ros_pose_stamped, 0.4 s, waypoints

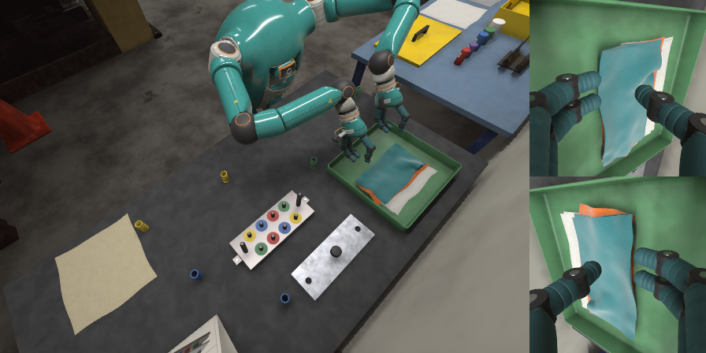R 628 -90 97, 57 1 -82, -82 -1 -57, 29, tips 0 -24 146, 12 22 147, -12 22 146. L 624 97 98, 58 1 -82, 82 0 58, 30, tips 0 24 145, 12 -23 146, -12 -23 147. Base. Camera 807 -615 777, -42 30 -86, 64 76 -5
right_pose: {position: {x: 0.6276, y: -0.0901, z: 0.0967}, orientation: {x: -0.679, y: 0.670, z: -0.211, w: 0.215}}
right_gripper: {position: 0.0290}
right_thumb: {thumb_x: 0.0000, thumb_y: -0.0236, thumb_z: 0.1458}
right_index: {index_x: 0.0115, index_y: 0.0225, index_z: 0.1466}
right_middle: {middle_x: -0.0115, middle_y: 0.0225, middle_z: 0.1465}
left_pose: {position: {x: 0.6243, y: 0.0974, z: 0.0984}, orientation: {x: 0.671, y: 0.677, z: 0.218, w: 0.211}}
left_gripper: {position: 0.0300}
left_thumb: {thumb_x: 0.0000, thumb_y: 0.0244, thumb_z: 0.1453}
left_index: {index_x: 0.0115, index_y: -0.0228, index_z: 0.1465}
left_middle: {middle_x: -0.0115, middle_y: -0.0227, middle_z: 0.1469}
base: {forward: 0.0000, left: 0.0000, turn_left: 0.000}

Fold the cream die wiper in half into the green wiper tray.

right_pose: {position: {x: 0.5951, y: -0.1015, z: 0.1290}, orientation: {x: -0.685, y: 0.681, z: -0.181, w: 0.186}}
right_gripper: {position: 0.0338}
right_thumb: {thumb_x: 0.0000, thumb_y: -0.0256, thumb_z: 0.1458}
right_index: {index_x: 0.0115, index_y: 0.0245, index_z: 0.1465}
right_middle: {middle_x: -0.0115, middle_y: 0.0246, middle_z: 0.1464}
left_pose: {position: {x: 0.5927, y: 0.0863, z: 0.1295}, orientation: {x: 0.682, y: 0.683, z: 0.187, w: 0.182}}
left_gripper: {position: 0.0346}
left_thumb: {thumb_x: 0.0000, thumb_y: 0.0258, thumb_z: 0.1453}
left_index: {index_x: 0.0115, index_y: -0.0260, index_z: 0.1465}
left_middle: {middle_x: -0.0115, middle_y: -0.0259, middle_z: 0.1469}
